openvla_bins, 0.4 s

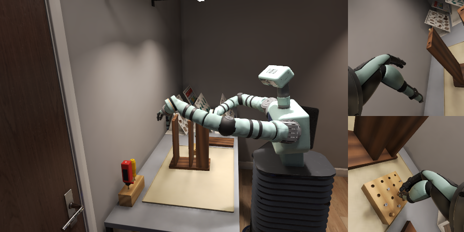R 191 169 1818, 3 95 31, -100 5 -4, 0, tips 13 33 104, 20 45 105, 5 47 105. L -59 42 1419, -10 85 52, 49 50 -72, 81, tips 13 10 103, 17 -89 104, 4 -90 105. Base. Camera 821, -4 -95 -31

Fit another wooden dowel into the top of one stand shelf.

107 76 87 126 115 128 1 128 128 128 128 128 128 128 128 128 128 128 128 128 128 128 254 128 128 128 128 128 128 128 128 128 128 128 128
